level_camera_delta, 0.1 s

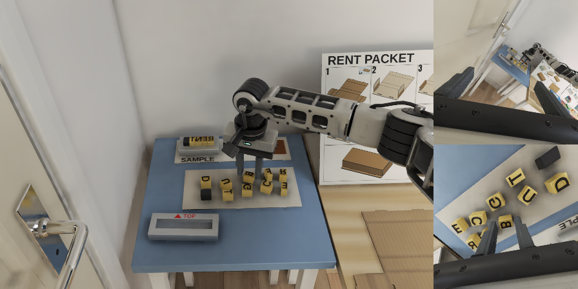R 53 612 599, 0 100 0, -94 0 34, 31. L -99 340 -102, -13 29 95, 90 -37 23, 110. Camera 648, -3 66 75, 100 4 0

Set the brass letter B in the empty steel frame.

R500505500 L500500500
